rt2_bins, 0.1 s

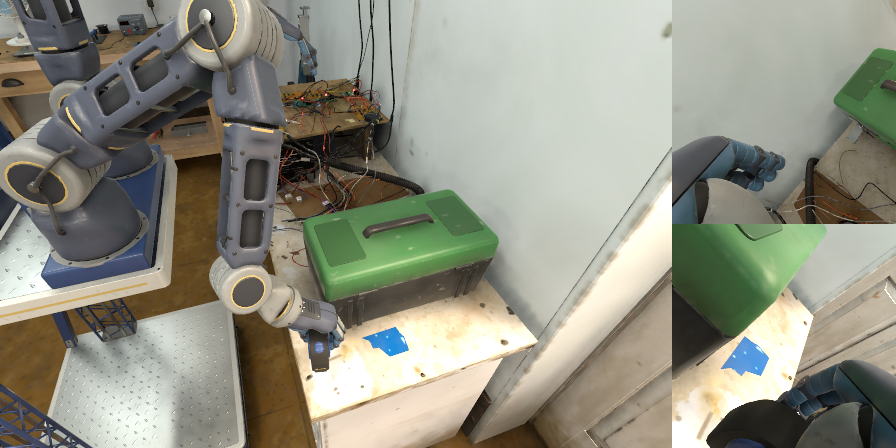R 548 -381 121, 0 0 -100, 99 -17 0, 26, tips 13 19 104, 17 58 106, 3 58 105, -11 57 102. L 607 1 467, 0 0 -100, -100 0 0, 81, tips 13 10 103, 18 -89 104, 3 -89 105, -11 -90 102. Camera 480 -718 688, 22 72 -65, 95 -30 -1

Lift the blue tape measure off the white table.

0 122 128 137 128 128 136 218 128 128 128 128 128 128 128 128 128 128 128 128 128 128 128 128 128 128 0 128 128 128 128 128 128 128 128 128 128 128 128
